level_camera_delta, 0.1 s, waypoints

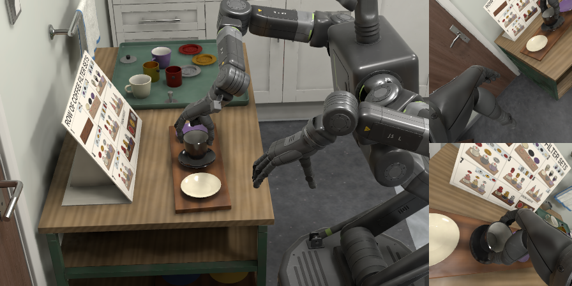R -76 1001 1519, -1 100 0, -96 -1 28, 64, tips 15 7 124, 24 86 125, 6 86 125, -10 43 56, -22 42 51. L 137 857 1129, 0 100 0, 97 0 -24, 96, tips 15 12 123, 21 -106 124, 4 -106 125, -13 -107 122, -28 -104 102. Base. Camera 1099, -1 56 83, 100 2 0

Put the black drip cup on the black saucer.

R502517504501500501486t501516499i499491500m500492499r500500500l501499501 L501499501500500501500 B500500500
